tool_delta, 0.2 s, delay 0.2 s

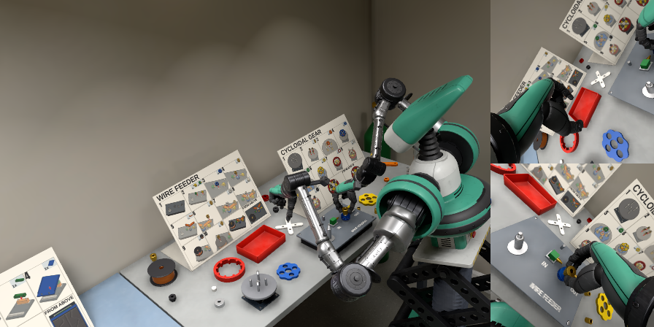R 244 1079 1555, 0 100 -2, -83 1 56, 17, tips 15 31 124, 24 62 125, 6 63 125, -11 43 56, -22 42 51. L 19 963 1412, -16 98 6, 25 10 -96, 33, tips 15 -14 124, 15 -79 126, 7 -44 74, -10 -41 66, -21 -39 59. Base. Camera 1169, -6 48 88, 99 12 0

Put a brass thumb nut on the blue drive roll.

R501501498499499591501t500498500i500501500m500501500r500500500l501499500 L500499500500500500501t500500501i500500500m500499499r500500500l500500500 B500500500
